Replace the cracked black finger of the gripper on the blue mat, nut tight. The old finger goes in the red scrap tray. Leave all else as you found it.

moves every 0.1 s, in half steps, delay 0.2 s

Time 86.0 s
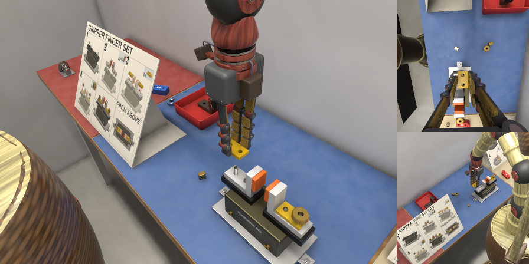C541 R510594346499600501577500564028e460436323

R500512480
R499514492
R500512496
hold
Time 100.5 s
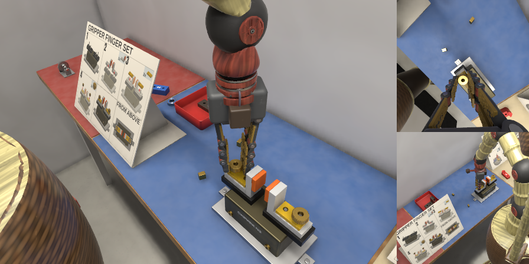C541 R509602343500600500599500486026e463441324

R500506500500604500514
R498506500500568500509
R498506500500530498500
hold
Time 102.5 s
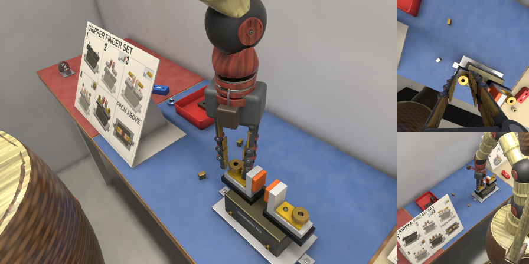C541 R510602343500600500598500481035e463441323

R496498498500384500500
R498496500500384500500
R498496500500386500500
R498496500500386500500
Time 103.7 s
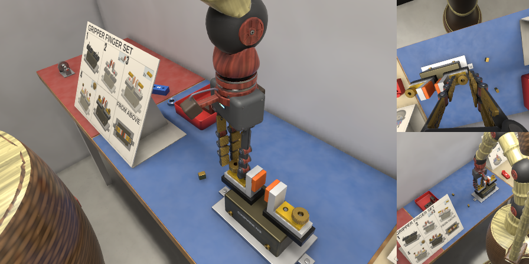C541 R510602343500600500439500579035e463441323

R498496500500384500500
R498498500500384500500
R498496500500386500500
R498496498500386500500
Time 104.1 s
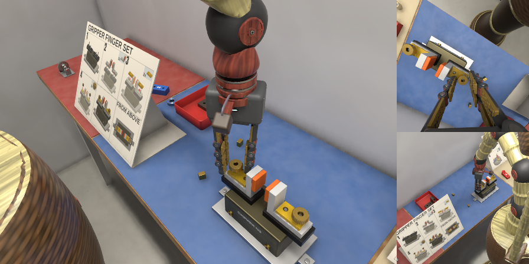C541 R509602343500600500401500510035e463441324

R498496498500386500500
R496496500502384500500
R496496500502384500500
R496496500500386498500
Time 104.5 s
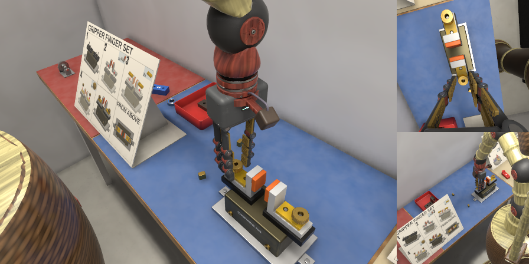C541 R510602343499600500424499436035e464441323

R498498500500386498500
R498496500500392500500
R498496500500430500500
R498496500500472500500
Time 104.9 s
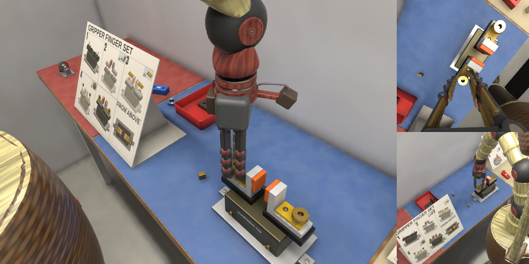C541 R510602343500600500494500400035e463441323

hold
R496498500500500500479
Re512496505
hold
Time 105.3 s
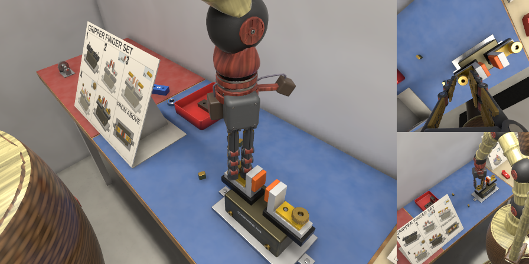C541 R510602343500600500515500401035e463441324

R498496498
hold
hold
hold
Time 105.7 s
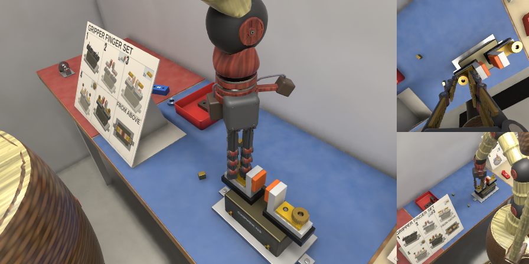C541 R510602343500600500515500401027e464441324

hold
R498496500500508500500
R498496500500546500500
R496496502500588498500
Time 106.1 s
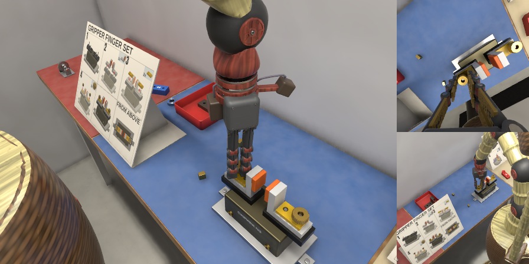C541 R510602343500600500515500401026e464441324

R496496502500612498500
R496496502500618500500
R496496502500618500500
R498496502500618500500
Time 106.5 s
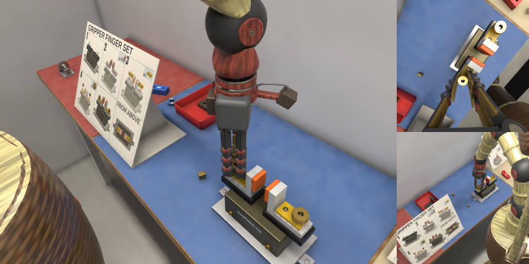C541 R509602343500600500456500410026e464441324

R498496502500618500500
R498496502500618500500
R498496502500618500500
R498496502500618500500
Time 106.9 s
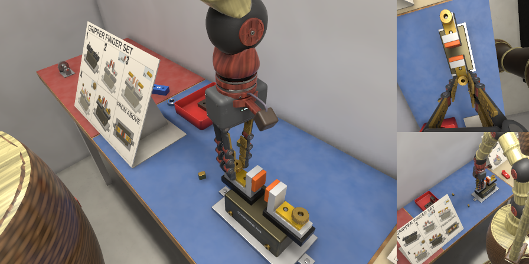C541 R509602343500600500404500472026e464441324

R498496502500618500500
R498496502500618500500
R498496500500618500500
R498494500500618500500
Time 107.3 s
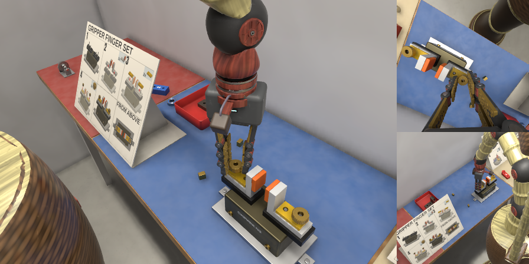C541 R509602343500600500414500552026e464441324

R498496500500618500500
R498496502500618500500
R500496502500618500500
R500494502500618500500
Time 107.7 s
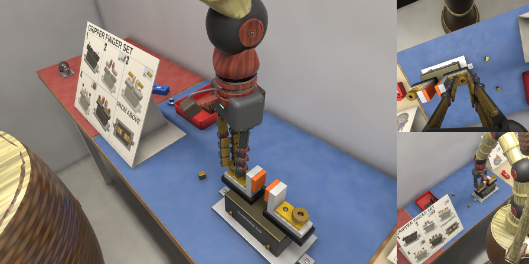C541 R509602343500600500480500598026e464441324

R500494502500618500500
R498494500500618500500
R498494500500618500500
R498494500500618500500
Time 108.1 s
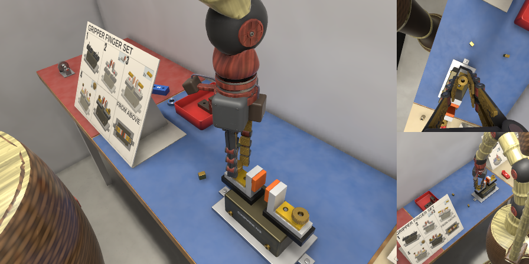C541 R509602343500600500559500581026e464441324

R498494500500618500500
R498494500500618500500
R498494500500618500500
R498494500500618500500
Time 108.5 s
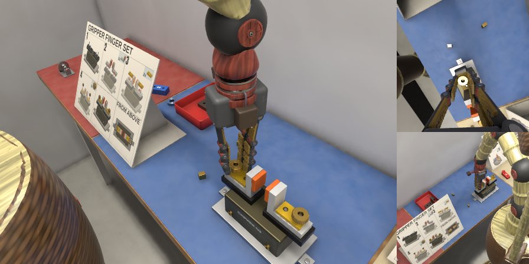C541 R510603343500600500599500511026e464441324

R498494500500618500500
R498494500500610500500
R498494500500572500500
R498494500500530500500
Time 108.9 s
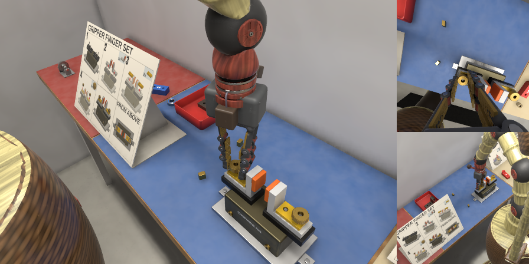C541 R510603343500600500576500435026e464441324

hold
hold
R498494500500500500514
R498494500500500500509
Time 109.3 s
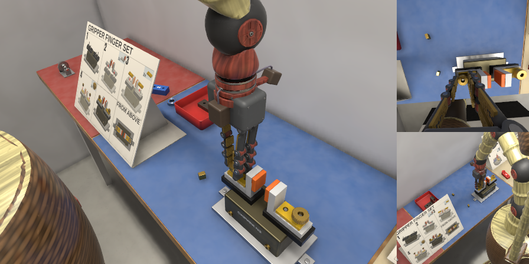C541 R510603343500600500560500420026e464441324

hold
hold
hold
hold
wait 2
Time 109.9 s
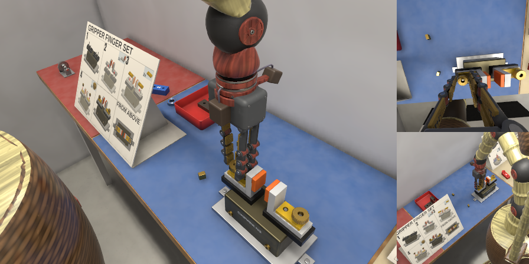C541 R510602343500600500560500420035e464441324

hold
R496498500500454500500
R496496500500408500500
R496496500500384500500
R496496498500382500500
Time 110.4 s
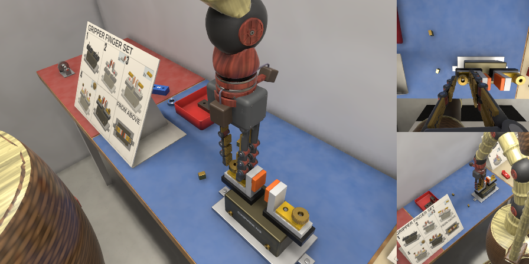C541 R510602343500600500581500441035e464441324

R496496498500382500500
R498496498500382500500
R498496500500382500500
R498496500500382500500
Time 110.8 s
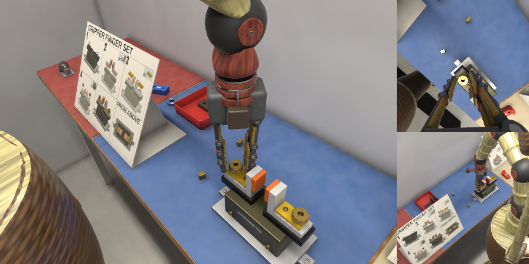C541 R510602343500600500598500519035e464440324

R498496500500382500500
R498496500500382500500
R498496500500382500500
R496496500500382500500
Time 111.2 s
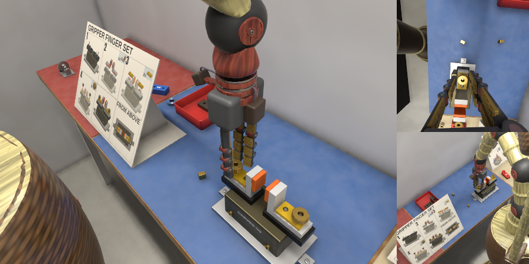C541 R510602343500600500552500585035e464440324

R496498500500382500500
R498498498500382500500
R498498498500382500500
R498496500500382500500
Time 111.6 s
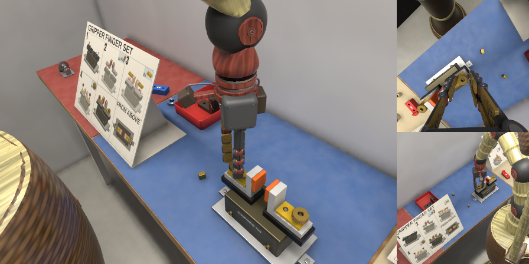C541 R510602343500600500472500596035e464441324

R496496500500382500500
R498496500500382500500
R496498500500382500500
R498498500500382500500
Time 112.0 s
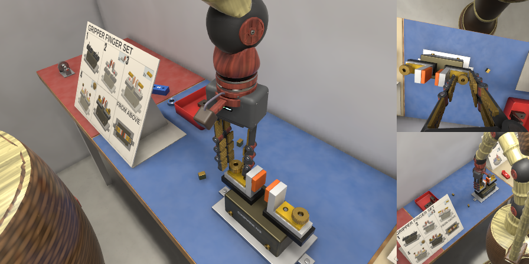C541 R509602343500600500410500544035e464441324

R496498500500382500500
R498496500500382500500
R496496500500382500500
R496496500502382498500
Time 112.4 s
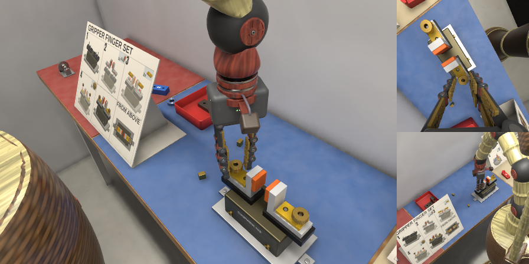C541 R509602343499600500407499464035e464441324

R496496500502382500500
R496496498500384500500
R498496500500382500500
R496496500500390498500
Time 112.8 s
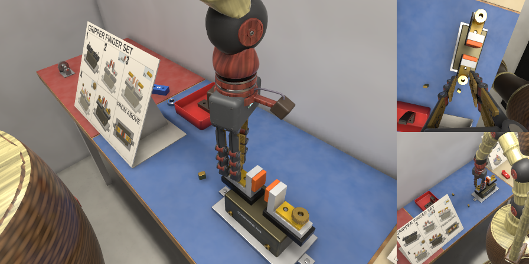C541 R509602343499600500463500407035e464441324

R498496500500428498500
R496496500500470500500
hold
R498496500500502500479
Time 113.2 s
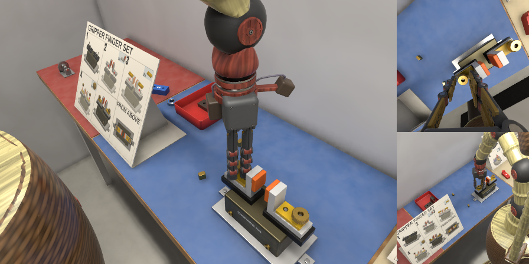C541 R509602343500600500516500401035e464440324

hold
hold
hold
hold
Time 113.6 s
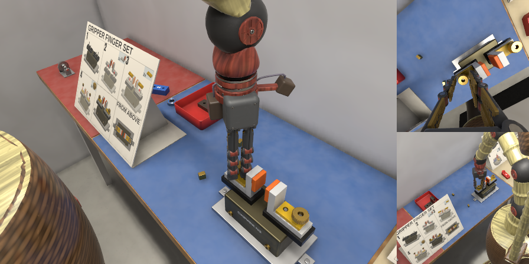C541 R510602343500600500515500401034e464440324

hold
hold
hold
R496498500500506500500
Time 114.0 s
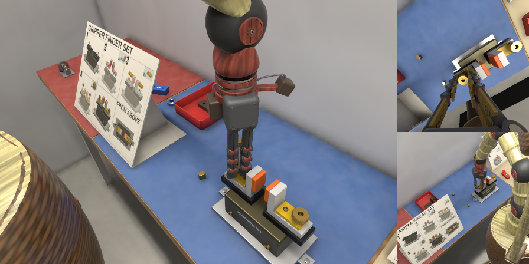C541 R509602343500600500515500401026e464440324

R496498500500546500500
R496498500500588500500
R496498500500612500500
R496498500500618500500
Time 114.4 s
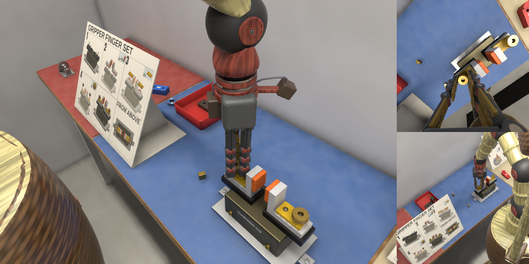C541 R509602343500600500485500401026e464440324

R496498500500618500500
R496498500500618500500
R496498500500618500500
R496498500500618500500
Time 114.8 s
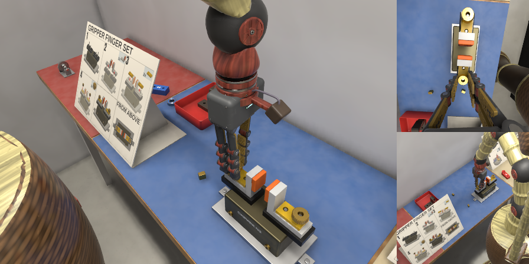C541 R509602343500600500417500444026e464441324

R496498500500618500500
R496498500500618500500
R496496500500618500500
R498496500500618500500
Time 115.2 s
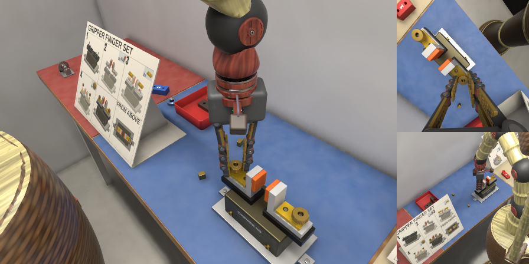C541 R509602343500600500403500523026e464441324

R498496500500618500500
R498496500500618500500
R498498500500618500500
R498498500500618500500
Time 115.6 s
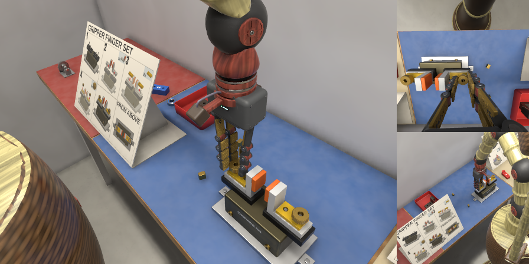C541 R509602343500600500451500587026e464441323

R498498500500618500500
R498498500500618500500
R498496502500618500500
R498496502500618500500
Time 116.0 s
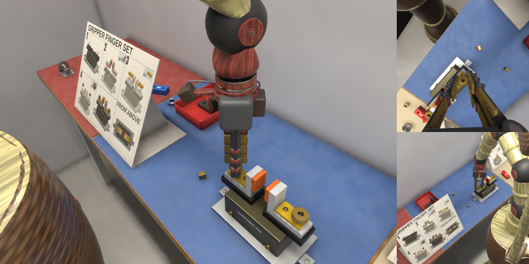C541 R509602343500600500531500595026e464441323

R498496502500618500500
R498496500500618500500
R498496500500618500500
R498496500500618500500
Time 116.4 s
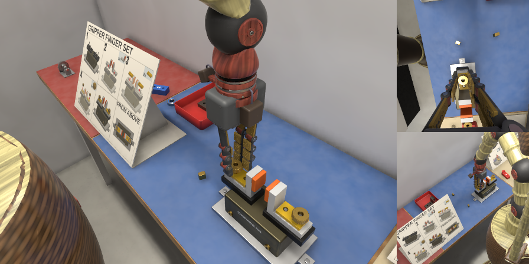C541 R509602343500600500591500542026e464441324

R498496500500618500500
R498496500500618500500
R498496500500618500500
R498496500500610500514
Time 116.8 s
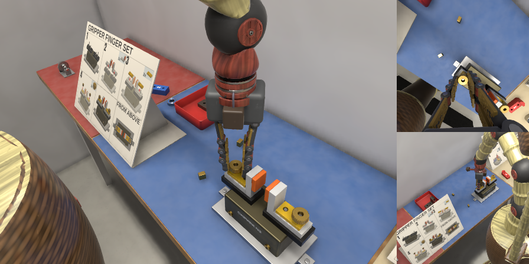C541 R509602343500600500592500461026e464441323

R498496500500572500509
R498496500500530500500
hold
hold
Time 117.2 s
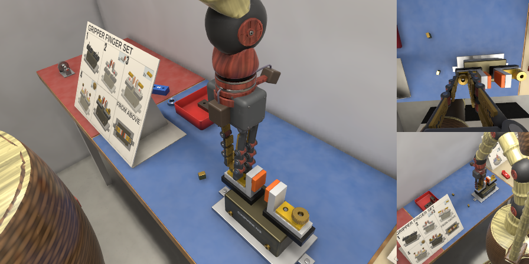C541 R510602343500600500560500420029e464441324

hold
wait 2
R498496498500454500500
R498496498500408500500
R498496500500384500500
